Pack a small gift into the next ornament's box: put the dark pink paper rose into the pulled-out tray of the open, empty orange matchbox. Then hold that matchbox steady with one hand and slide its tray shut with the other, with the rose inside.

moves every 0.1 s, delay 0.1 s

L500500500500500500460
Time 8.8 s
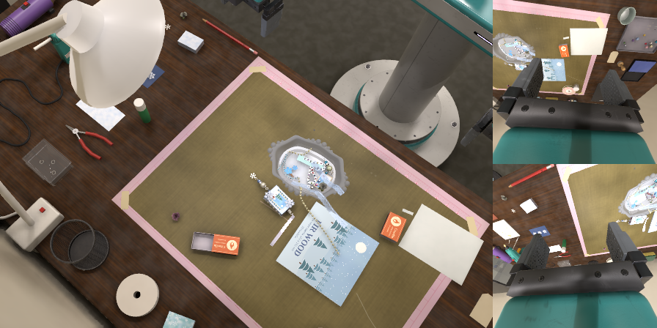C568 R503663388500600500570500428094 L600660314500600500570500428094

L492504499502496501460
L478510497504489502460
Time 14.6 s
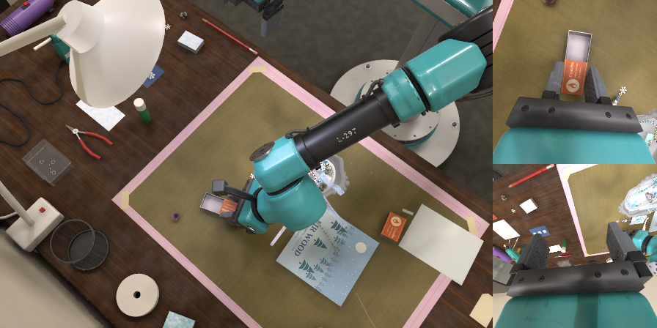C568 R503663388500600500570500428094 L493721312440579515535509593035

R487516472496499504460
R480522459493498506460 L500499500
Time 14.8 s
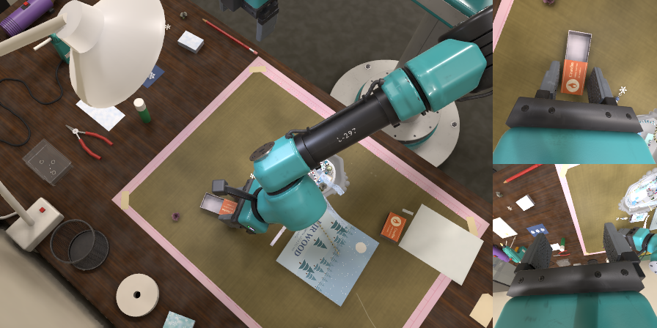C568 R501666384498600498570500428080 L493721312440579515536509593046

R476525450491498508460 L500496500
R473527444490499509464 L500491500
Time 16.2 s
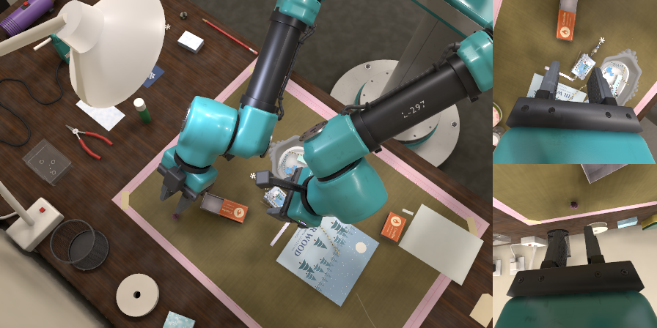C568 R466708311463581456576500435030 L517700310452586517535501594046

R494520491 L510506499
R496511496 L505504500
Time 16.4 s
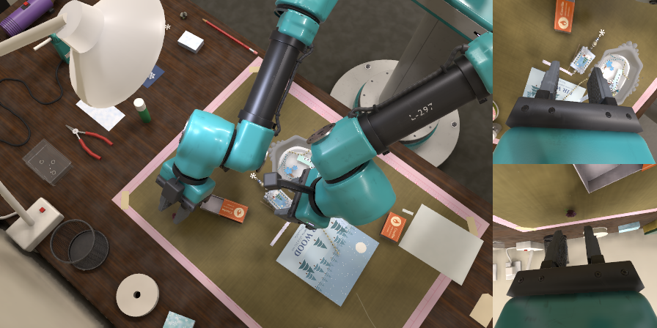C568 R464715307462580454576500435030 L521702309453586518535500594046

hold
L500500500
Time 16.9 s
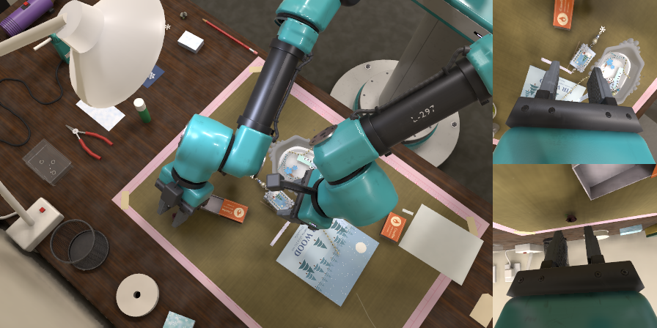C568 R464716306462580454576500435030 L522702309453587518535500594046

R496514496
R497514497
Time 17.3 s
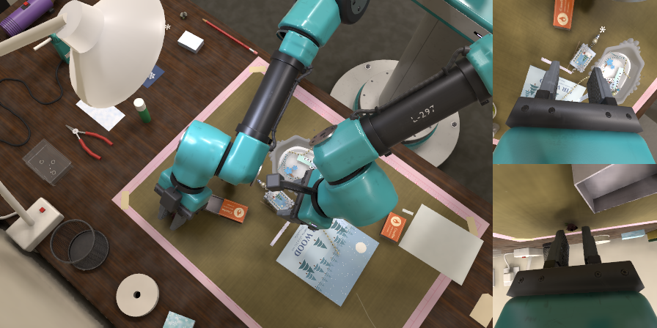C568 R463721305462580454576499435024 L522702309453587518535500594046

R500502500
hold
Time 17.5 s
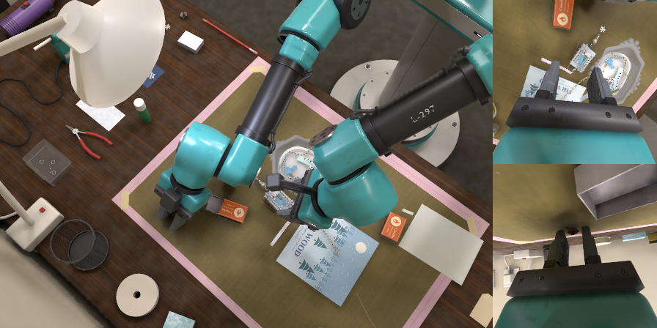C568 R462722305462580454576500435024 L522702309453587518535500594046

hold
R500500500500500501497
R500500500500500501496
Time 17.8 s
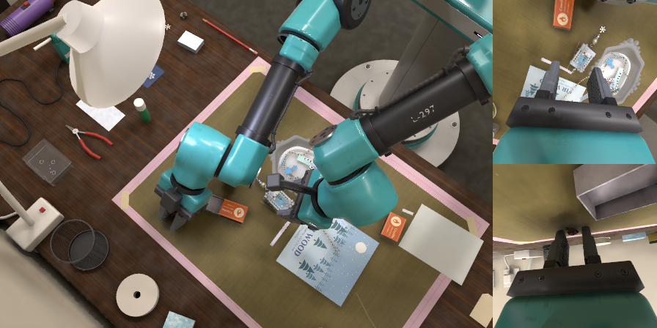C568 R462722305462580454576500435024 L522702309453587518535500594046

R500500500500500500509
R500500500500500499497
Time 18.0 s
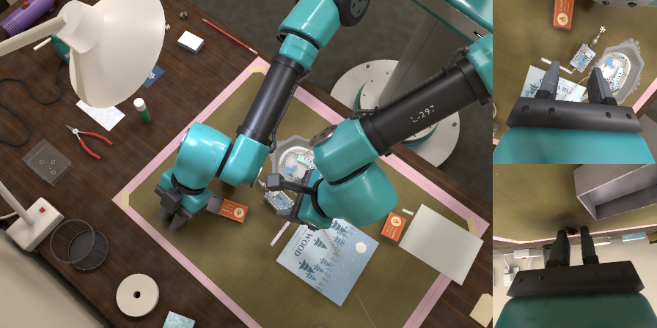C568 R462722305461580454576500435021 L522702309453587518535500594046

hold
R501500500500500500497
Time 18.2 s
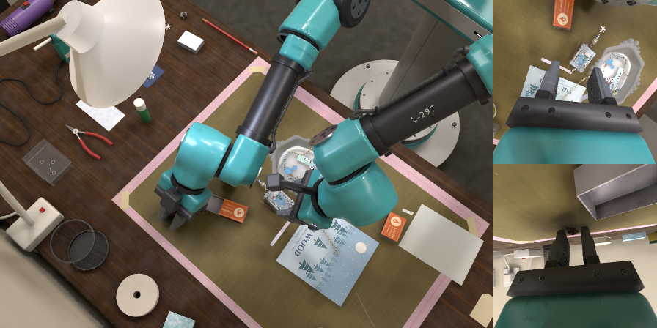C568 R462722305461580454576500435022 L522702309453587518535500594046

R500500500
hold
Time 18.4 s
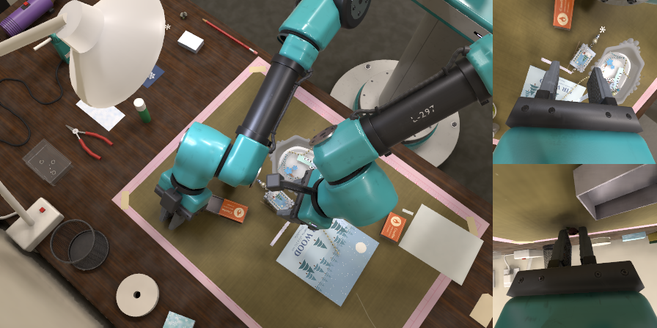C568 R462722305462580454576500435016 L522702309453587518535500594046

R500501500
hold
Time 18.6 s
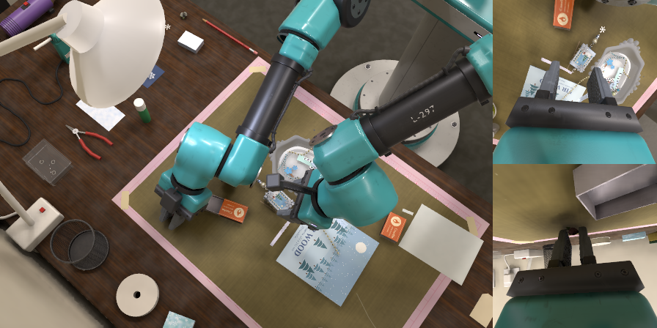C568 R462722305461580454576500435016 L522702309453587518535500594046

hold
R502490500500498500500
R506480501501495500500
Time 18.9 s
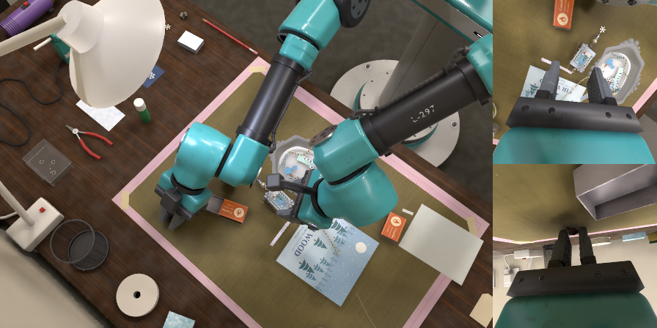C568 R462722305461580454576500435016 L522702309453587518535500594046

R515477505502490499500
R524483509503487498500
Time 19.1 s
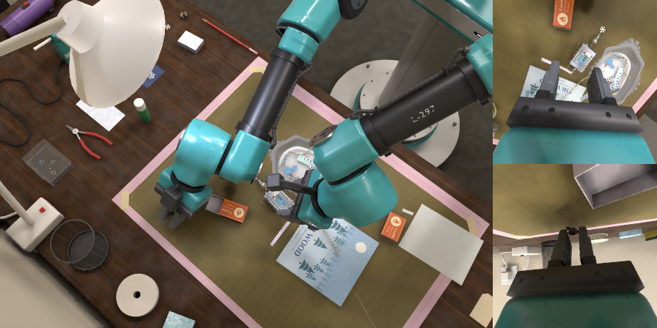C568 R463718305463580453578500438016 L522702309453587518535500594046

R530490511503485498500
R533500511504485498500
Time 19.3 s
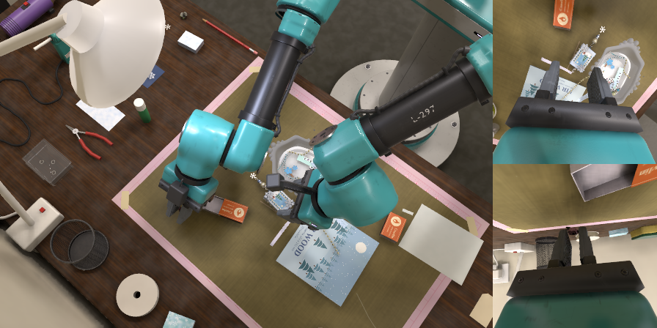C568 R467715307467581452583500444016 L522702309453587518535500594046

R528506510503488498500
R522508508502490498500
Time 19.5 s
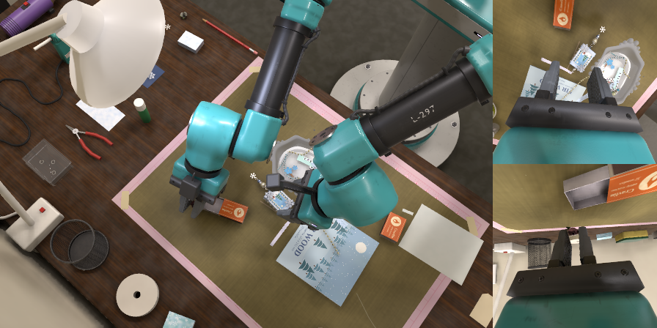C568 R475714309475583451590501456016 L522702309453587518535500594046

R515511506502494498500
R511509504501497499500
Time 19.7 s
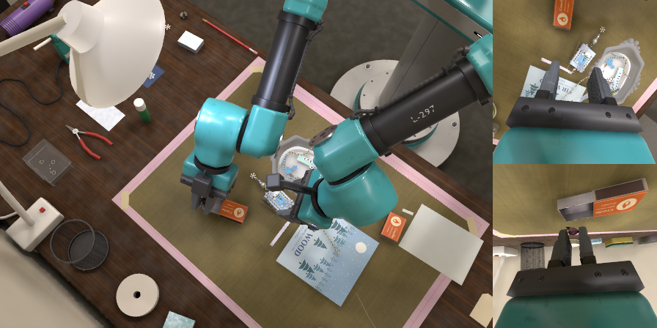C568 R480715311480584450593500462016 L522702309453587518535500594046

R506506502
hold
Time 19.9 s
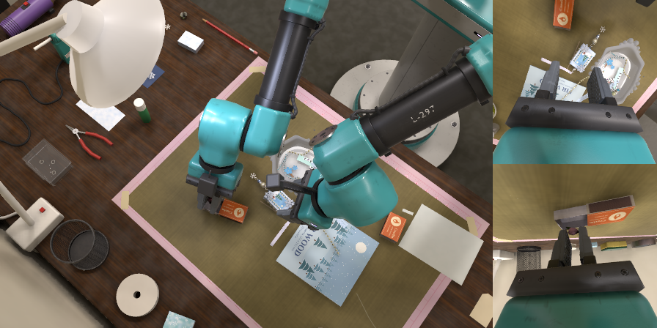C568 R483718312481585450594500465016 L522702309453587518535500594046

hold
R499503500
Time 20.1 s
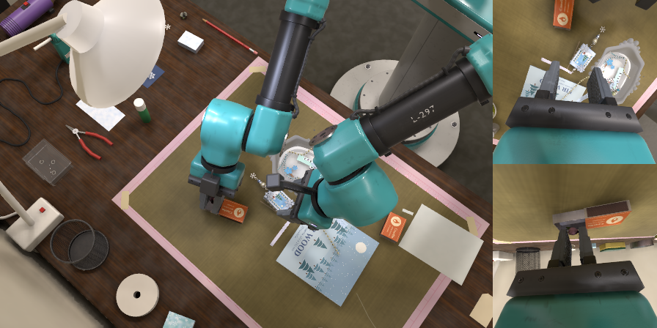C568 R483718312482585450594500465016 L522702309453587518535500594046

R498506500
R498508500
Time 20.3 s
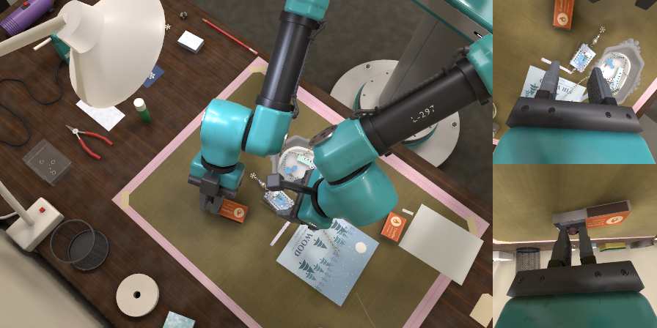C568 R483718312482585450594500465016 L522702309453587518535500594046

R500507500
R500505500
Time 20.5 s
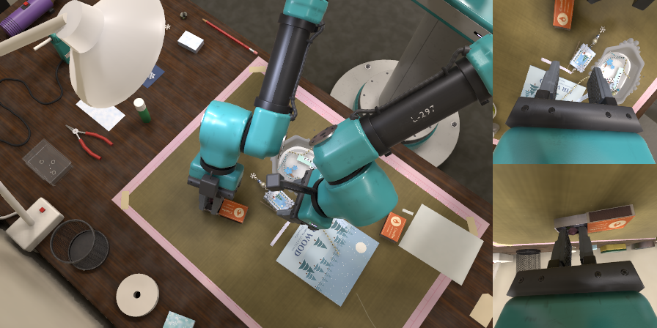C568 R483720312482585450594500465016 L522702309453587518535500594046

R500504500
hold
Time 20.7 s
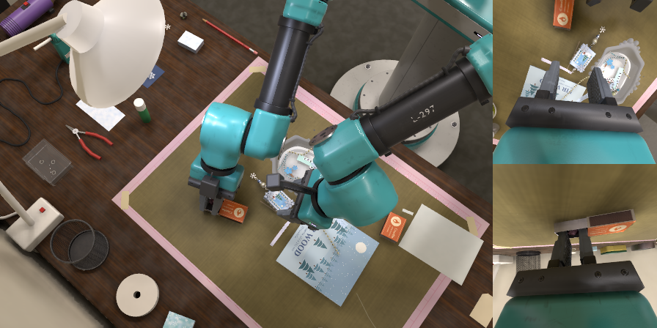C568 R483721312482585450594500465016 L522702309453587518535500594046

hold
hold
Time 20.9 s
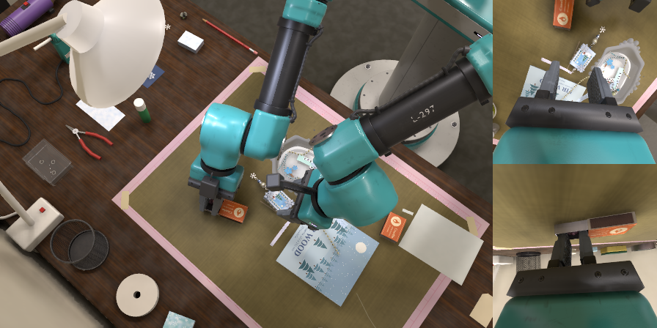C568 R483722312482585450594500465016 L522702309453587518535500594046

R500500500500500500503
hold
hold
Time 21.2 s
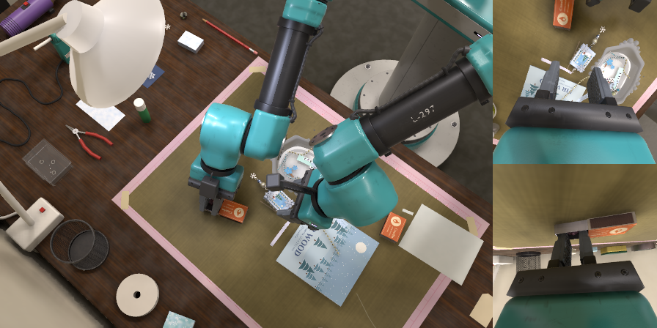C568 R483722312482585450594500465016 L522702309453587518535500594046

hold
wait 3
R500498500 L498500500
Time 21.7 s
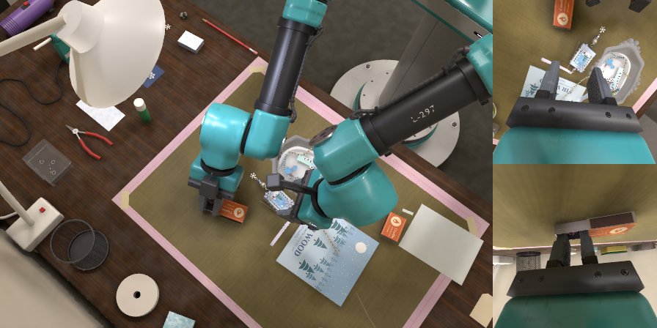C568 R483722312482585450594500465019 L522702309453587518535500594046

R500494500 L491498501
R500491500 L481497502500501500500
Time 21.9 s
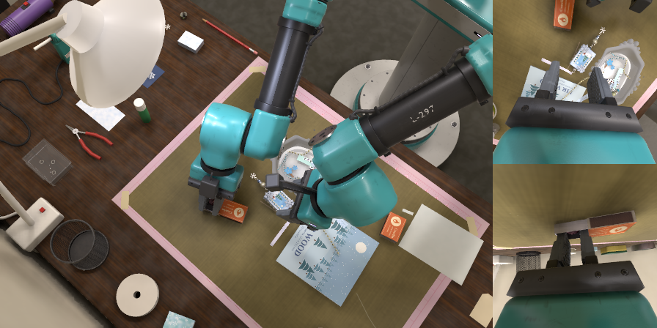C568 R483722312482585450594500465019 L522702309453587518535500594046

R499490500 L470503502
R497489501500499499500 L462511502500501500500
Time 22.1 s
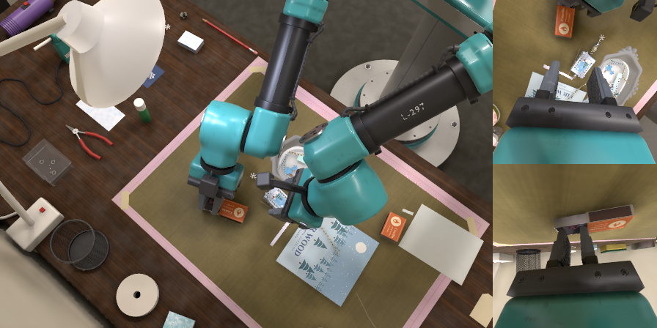C568 R483719312482585450594500465019 L517702310453587518536500593046

R491490505498497495500 L461519503
R485491507495495491500 L464525502500501500500
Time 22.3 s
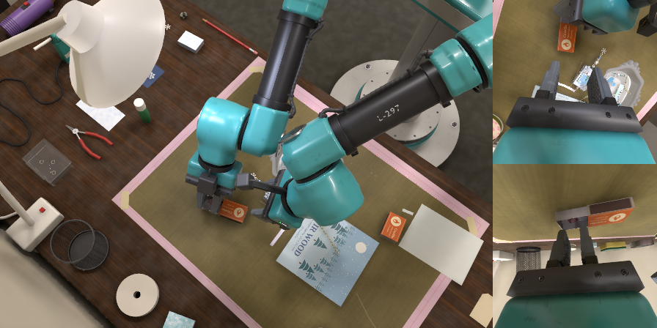C568 R482717313483585450594498466019 L508704310454587519537499593046

R482497508494494490500 L472526501
R483503507494494490500 L481522501
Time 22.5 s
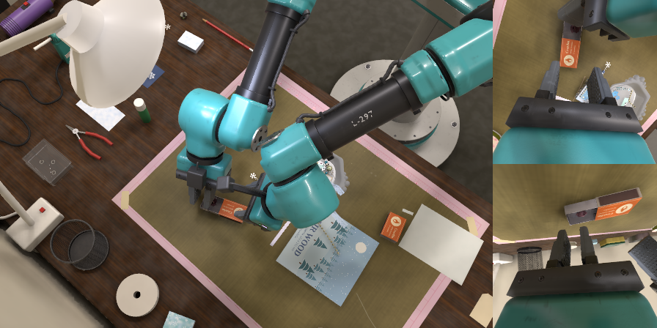C568 R478715314491584446595490470019 L501710311454587519537499593046

R487506505495495492500 L488518501
R492507503497496494500 L493514501
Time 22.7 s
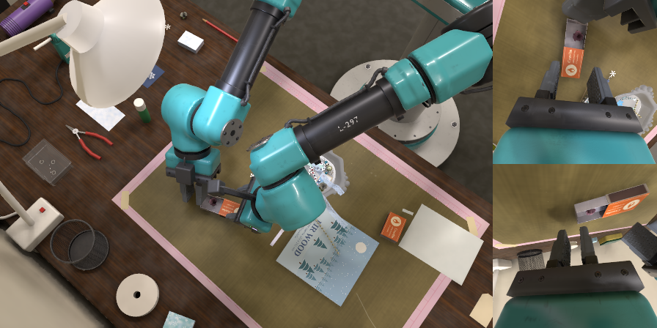C568 R475716315498582443595484473019 L498714311454587519537499593046

R497504501 L497507500
R498502501499499499500
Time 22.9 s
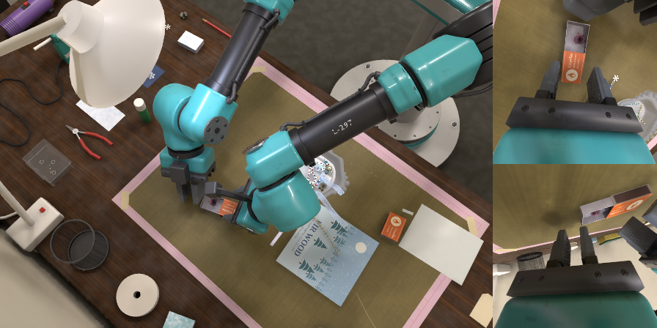C568 R474717316503581441595479477019 L496717311454587519537499593046

R500499500
hold
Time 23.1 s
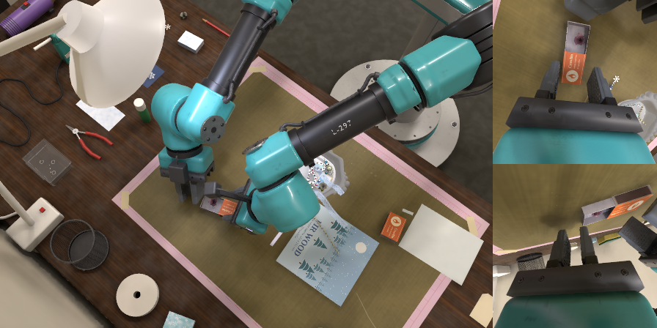C568 R473718316505580440595478478019 L496717311454587519537499593046

R500500500500500500481 L500501500
R500500500 L500507499500499500500
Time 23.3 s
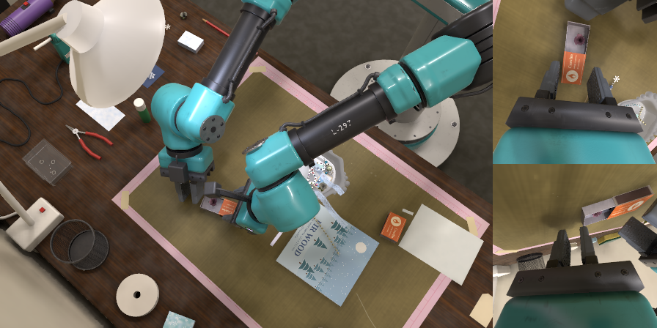C568 R473718316505580440595478478019 L496717311454587519537500593046

L499512498500498500500
L499512499
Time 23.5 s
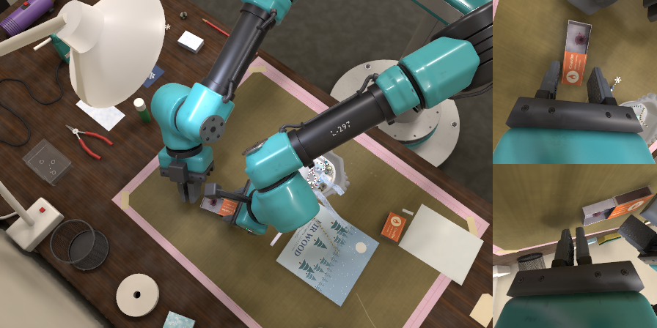C568 R473718316505580440595478478008 L496718311454587519537500593046

L500507500
L500503500
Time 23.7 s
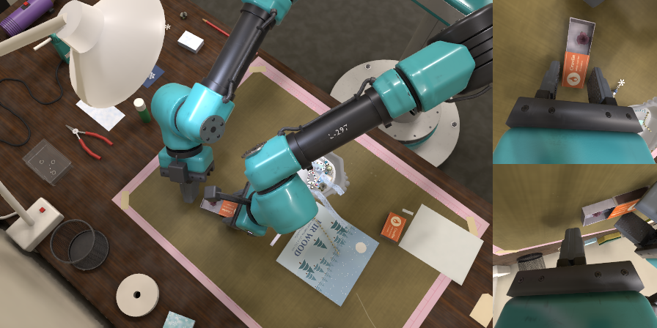C568 R473718316505580440595478478000 L496722311453587518536499593046

hold
hold
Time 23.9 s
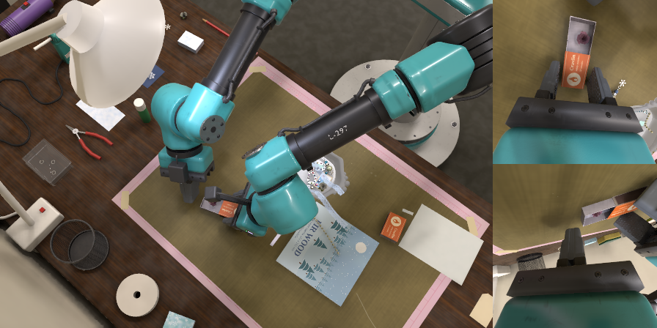C568 R473718316505580440595478478000 L496722311453587518536499593046

hold
R500504497500499500500 L500501500500500500485
R500508495500498500500
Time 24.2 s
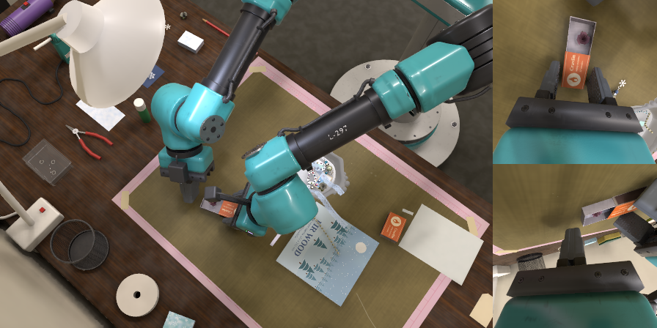C568 R473718316505580440595478478000 L496722311453587518536500593046

R502511496
R502507498
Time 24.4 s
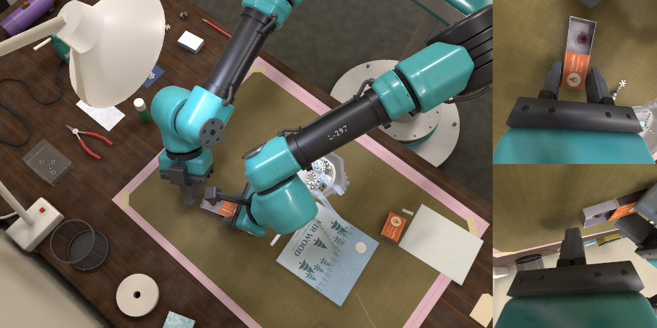C568 R473719315505580440595478479000 L496722311453587518536499593037

R502505499
hold
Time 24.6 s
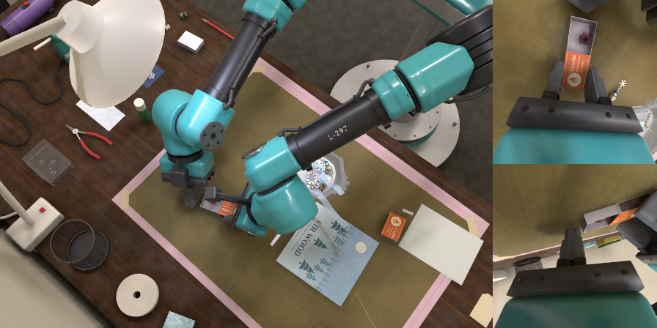C568 R474721315506580440595478480000 L496722311453587518536500593035

L500500500500500500494
hold
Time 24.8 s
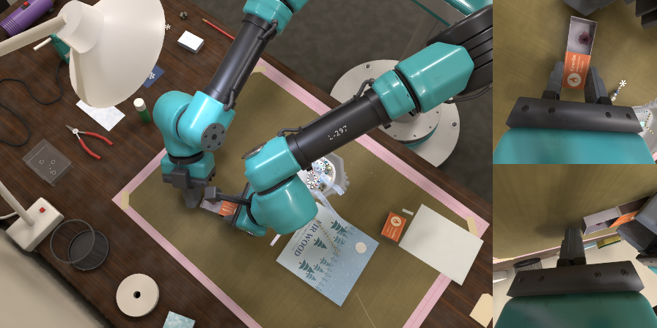C568 R474721315506580440595478480000 L496722311453587518536500593035

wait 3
R504500499
R509500498
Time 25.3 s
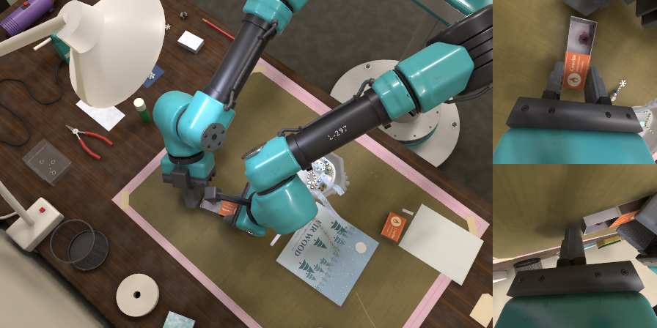C568 R474721315506580440595478480000 L496722311453587518536500593035

R513500496
R514500495
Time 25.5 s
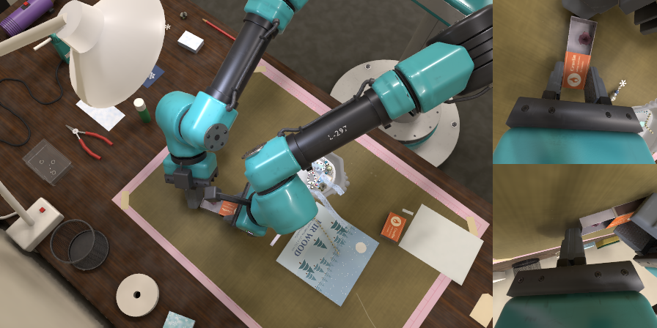C568 R476721314506580440595478480000 L496722311453587518536500593035

R514500495
R514499495
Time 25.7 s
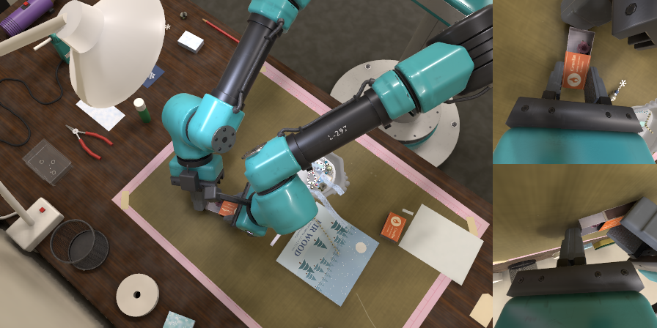C568 R479722313506580440595478479000 L496722311453587518536500593035

R514500495
R511500496
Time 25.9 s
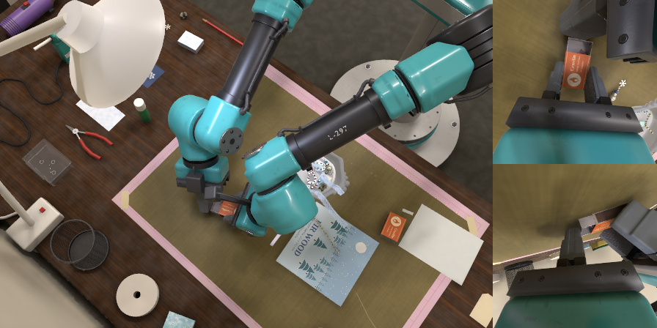C568 R481721312505580440595478479000 L496722311453587518536500593035

R507500497
R505499498
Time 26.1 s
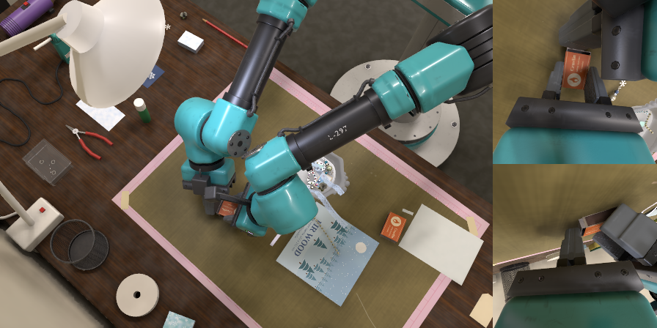C568 R485722311506580440595478480000 L496722311453587518536500593035

hold
hold
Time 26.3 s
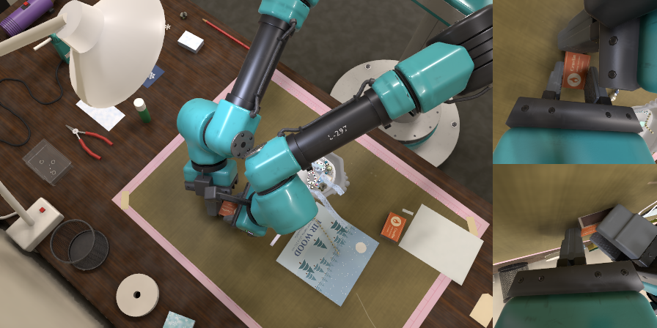C568 R485721311505580440595478479000 L496722311453587518536499593035

L499500500
hold
L499500500500500500517
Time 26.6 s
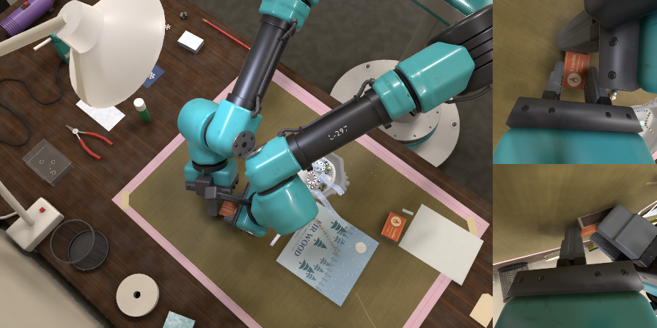C568 R486721311505580440595478479000 L496722311454587518536499593035

R498500501
R493498503
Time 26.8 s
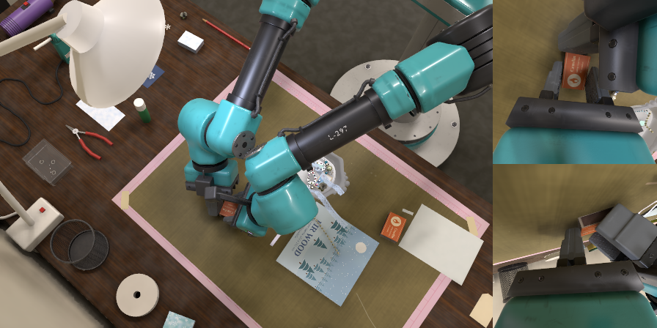C568 R486721311505580440595478479000 L496722311454587518536499593039

R488494504
R487491505
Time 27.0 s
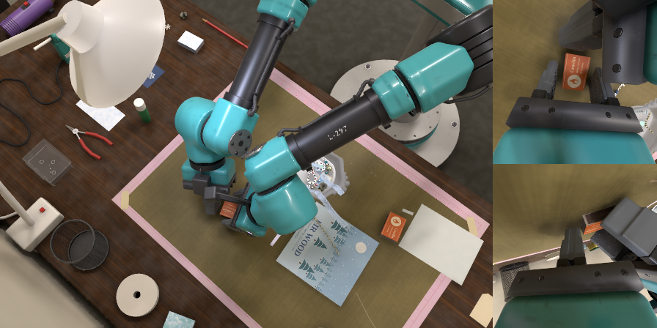C568 R484721311506580440595478480000 L496722311454587518536499593052

R491493503
hold
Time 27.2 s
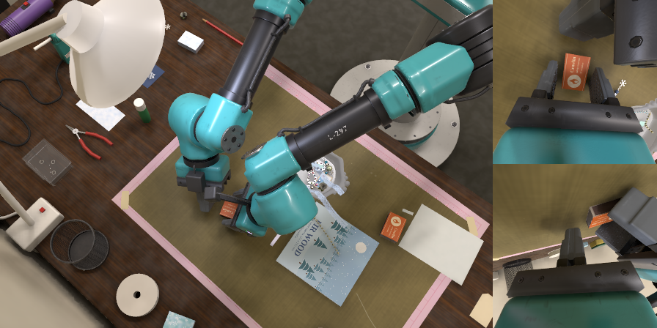C568 R481719312506580440595478479000 L496722311454587518536499593052

hold
R500500500
